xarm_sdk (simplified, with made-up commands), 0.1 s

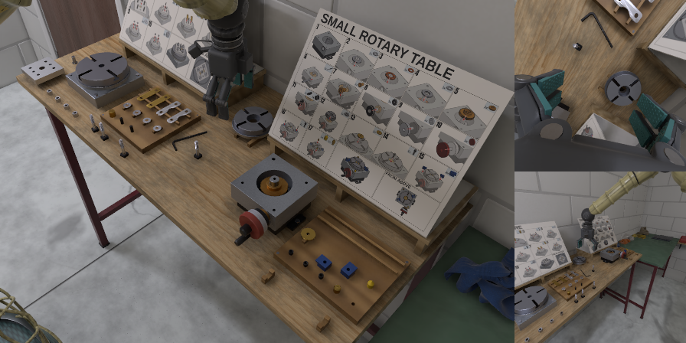R 799 -339 1000, 3 2 -100, 96 26 4, 111. Base. Camera 181 -946 1650, 53 45 -71, 65 -76 0
arm.set_servo_cartesian([799.2, -339.0, 1000.4, 177.8, -0.5, 105.1])
arm.set_gripper_position(846)
base.move(0.0, 0.0, 0.0)

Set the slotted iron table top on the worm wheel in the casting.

arm.set_servo_cartesian([829.9, -332.3, 989.0, 179.5, -0.2, 113.3])
arm.set_gripper_position(850)
